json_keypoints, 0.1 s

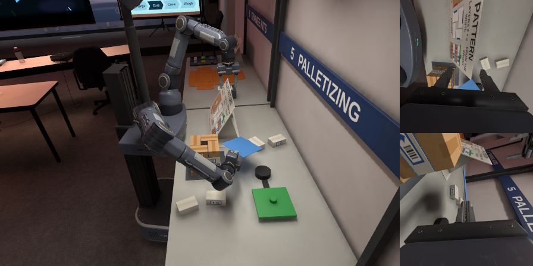R 495 -258 160, 21 97 -16, 14 13 98, 1. L 435 75 362, 0 0 -100, 98 18 0, 66. Base. Camera 530 -1178 919, -18 80 -57, 98 17 -7
{"right": {"points": [470.1, -374.2, 178.3, 494.0, -259.7, 149.4, 496.9, -257.0, 170.0]}, "left": {"points": [434.8, 74.8, 481.7, 477.3, 82.4, 361.9, 393.0, 67.0, 361.6]}, "base": [0.0, 0.0, 0.000]}

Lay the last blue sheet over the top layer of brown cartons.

{"right": {"points": [466.7, -376.7, 188.8, 471.6, -259.5, 161.7, 473.8, -256.7, 181.6]}, "left": {"points": [434.8, 74.8, 481.7, 477.4, 82.3, 361.9, 393.0, 66.9, 361.6]}, "base": [0.0, 0.1, 0.000]}
